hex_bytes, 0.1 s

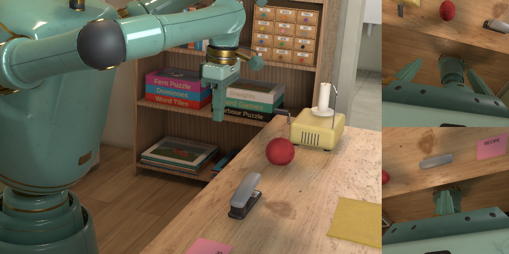R 78 446 1309, -1 100 -1, -40 -1 -92, 0. L 102 368 1597, 0 100 0, -40 0 -92, 110. Camera 658, 1 34 94, 100 -4 0

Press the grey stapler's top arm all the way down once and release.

8AA75B8CD800800800FF9800800800800800800000
